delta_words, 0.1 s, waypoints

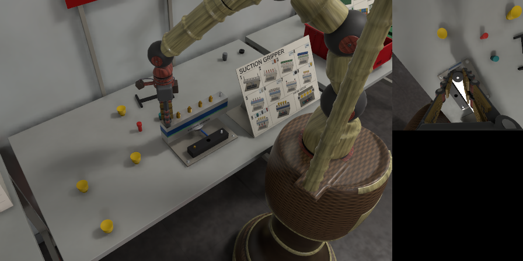R -114 849 871, 0 100 0, -13 0 99, 27. Base. Camera 1018, -1 72 69, 100 1 0

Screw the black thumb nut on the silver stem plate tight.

R right 0 cw 5 close 4 B500499500
